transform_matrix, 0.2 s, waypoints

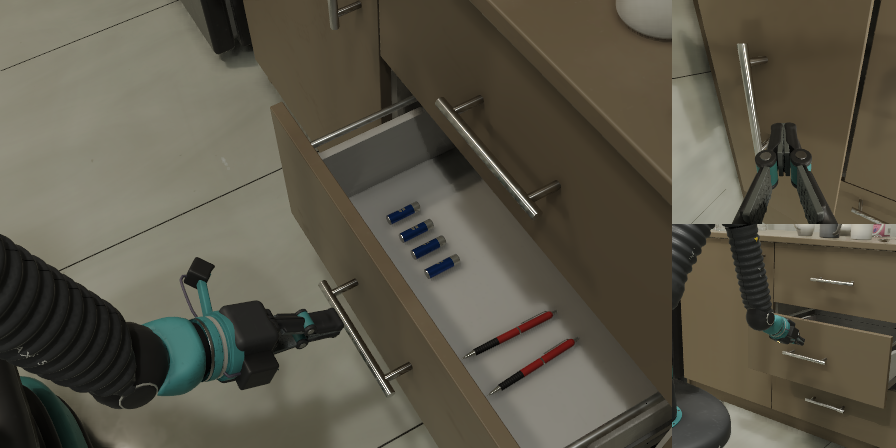R 101 570 151, 0 86 -50, 0 50 86, 0. Camera 483 439 938, -52 21 -83, 47 88 -7
matrix: -1.000 0.002 0.001 0.101 0.002 0.502 0.865 0.570 0.001 0.865 -0.502 0.151; gripper: 0.000

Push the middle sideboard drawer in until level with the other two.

matrix: -1.000 0.002 0.002 0.102 0.003 0.506 0.863 0.578 0.000 0.863 -0.506 0.151
